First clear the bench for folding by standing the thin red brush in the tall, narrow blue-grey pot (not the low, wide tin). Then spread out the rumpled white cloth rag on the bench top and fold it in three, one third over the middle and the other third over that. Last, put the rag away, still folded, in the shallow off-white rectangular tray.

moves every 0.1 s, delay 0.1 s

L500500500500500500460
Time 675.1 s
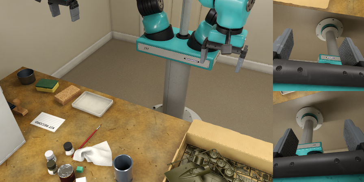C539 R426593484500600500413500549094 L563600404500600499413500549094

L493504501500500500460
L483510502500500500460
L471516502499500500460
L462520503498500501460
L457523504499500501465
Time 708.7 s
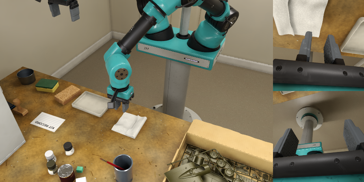C539 R426593484500600500413500549094 L481673429500600500410500544028

L496527488
L497524494
L499518498500500500493
L501510499
L503504499500500500487
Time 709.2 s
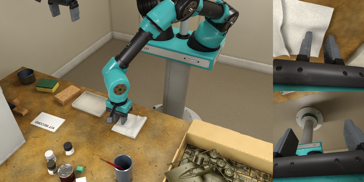C539 R426593484500600500413500549094 L480683425500600500410500544021

L503503499
L503503499500500500494
L504503499
L503503499500500500495
L504503499
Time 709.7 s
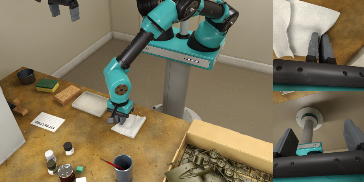C539 R426593484500600500413500549094 L481683425500600499410500544003

L503503499
L503503499
hold
hold
hold
L503494499501500501500
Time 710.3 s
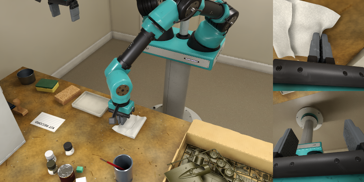C539 R426593484500600500413500549094 L482683424500600499410500544003

L506485498
L511481495502500503500
L514485493503500506500
L515490492504500507500
L515496493504500507500
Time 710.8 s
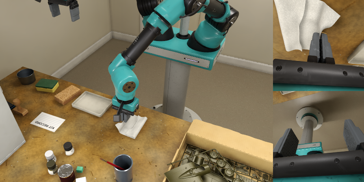C539 R426593484500600500413500549094 L487676422493600503410493544003

L514500493504500508500
L514501493504500508500
L514503493504500508500
L514505493504500508500
L512507494504500507500
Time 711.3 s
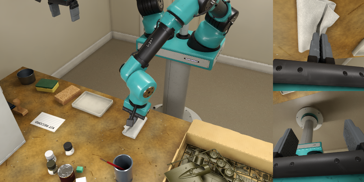C539 R426593484500600500413500549094 L495677418479597510413476543003

L511507494503500505515
L507504496502500503511
hold
L500500500
hold
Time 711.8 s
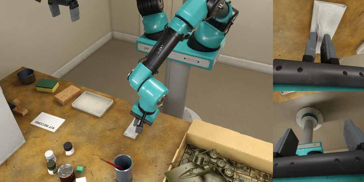C539 R426593484500600500413500549094 L499679416472595514415469542014

L501501500499500498500
R501501499500499500460 L502501499498500496500
R506506494500496500460 L503501499497500495500
R512513488500491500460 L503501498497500495500
R518520482500486500460 L503501498498500496500
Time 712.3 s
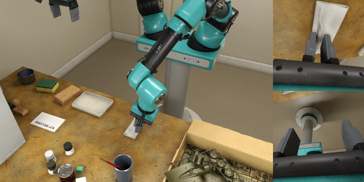C539 R428595483500600500411500545077 L500679416478597511413475542014

R522524477500483500467 L503502498498500496500
R524526475500483500500 L504502498498500495500
R525526475500482500500 L503501499497500495500
R525527475500482500500 L503501499497500496500
R524526476500482500500 L503499499498500496500
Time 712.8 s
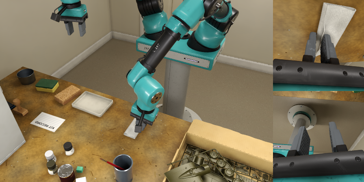C539 R441609470500600501401500514040 L502680415486599507411485543014

R524527475499481500500 L503488499
R524526475499482500500 L503476499500500499540
R524526476500482500500 L510467498500500500540
R524526476500482500500 L518464499500500500540
R525526475500482500500 L529464499499501499540
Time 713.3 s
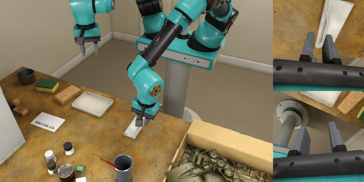C539 R454623457500600501402500479040 L506669414489599505411488543030

R525527475500482500500 L538468500499501498540
R525526475499482500500 L543470501499501497540
R524526475499482500500 L544470501499501497540
R524526475500482500500 L543471501499501498533
R525526476500482500500 L543471500499502498500
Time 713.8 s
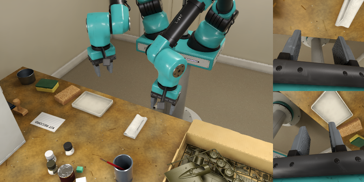C539 R468638443500600500415500447040 L527651415493600503411492545075

R524527476500482500500 L543470500499502497500
R524528475500482500500 L543470501
R524529476499483500500 L542471501500501498500
R524530476499483500500 L544470500499501497500
R523530477500484500500 L541471501499501497500
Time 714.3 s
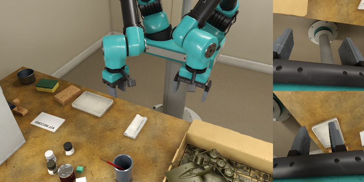C539 R481653430500600500438500422040 L551635416497600502412496548094

R521529478500486500500 L538474500499501498500
R517524483499489500500 L530479500499501498500
R512516488499492500500 L520486500
R506508494500496500500 L510493501
L503498500
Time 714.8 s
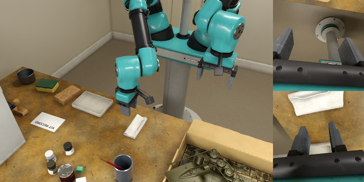C539 R491666421500600500456500410040 L567624416500600500413500549094

hold
hold
R501511498
R503522495500501500500
R504529494
